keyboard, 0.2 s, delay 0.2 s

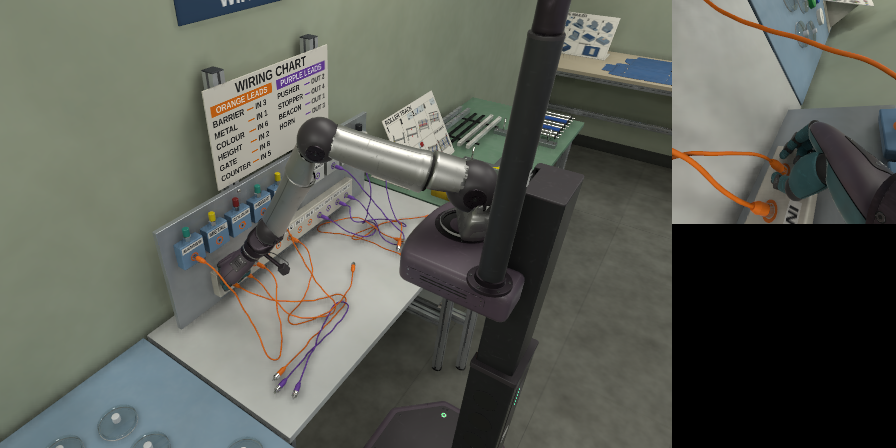R -304 974 1078, -27 84 47, -71 16 -68, 12, tips 15 28 124, 15 65 125, 6 44 70, -10 38 65, -22 39 57. Base. Camera 1055, 0 58 82, 100 0 0

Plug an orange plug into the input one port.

> d27 r14 s18 x1 middle 0 0 2 ring 0 0 -2
